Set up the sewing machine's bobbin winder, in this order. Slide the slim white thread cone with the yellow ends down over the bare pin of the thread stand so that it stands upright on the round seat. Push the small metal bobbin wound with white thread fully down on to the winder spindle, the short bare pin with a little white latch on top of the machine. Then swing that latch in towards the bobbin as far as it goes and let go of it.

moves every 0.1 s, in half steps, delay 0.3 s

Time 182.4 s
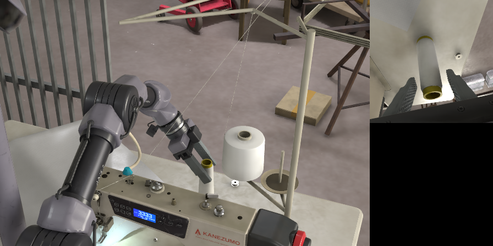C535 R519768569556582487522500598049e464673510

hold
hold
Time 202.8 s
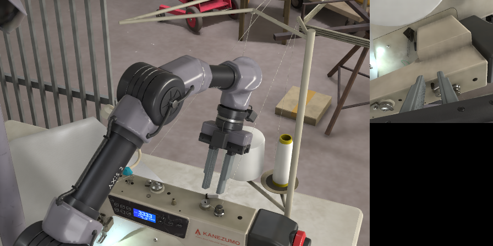C535 R517736516477589460587500450026e486649485

R495500491
R498500494
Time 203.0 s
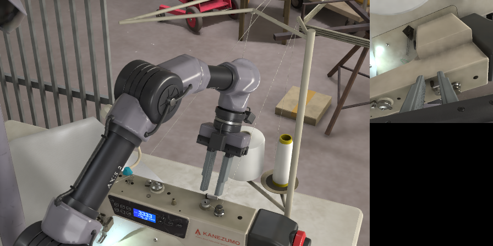C535 R516736515478589461587500450025e485647484

R497500497
hold
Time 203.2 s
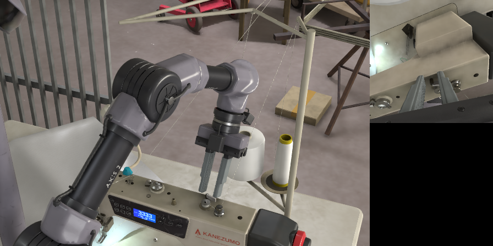C535 R515736513478589461587500450025e485645483

hold
hold
